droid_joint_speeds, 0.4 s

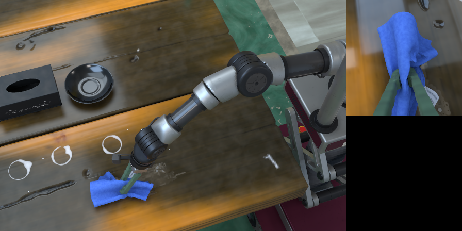R joints -85 78 21 45 -31 38 17, 8 804 783, -1 38 -93, 100 0 -1, 6. Torso joints 200. Camera -688 908 2354, 49 -19 -85, -32 -95 2

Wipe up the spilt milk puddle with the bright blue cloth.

[0.00, 0.00, 0.00, -0.01, 0.00, 0.00, 0.00, 0.93, 0.000]
